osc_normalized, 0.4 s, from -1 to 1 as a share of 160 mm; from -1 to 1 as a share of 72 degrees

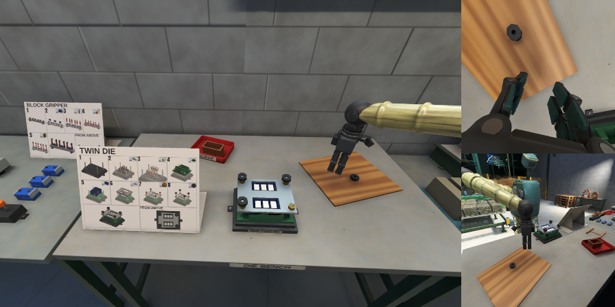R 745 -444 119, -1 1 -100, -84 54 1, 51. Base. Camera 137 -2 659, 79 -1 -62, -1 -100 0

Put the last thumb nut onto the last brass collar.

[0.096, -0.544, -0.197, -0.003, -0.002, 0.286, 0.09, 0.000, 0.000, 0.000]
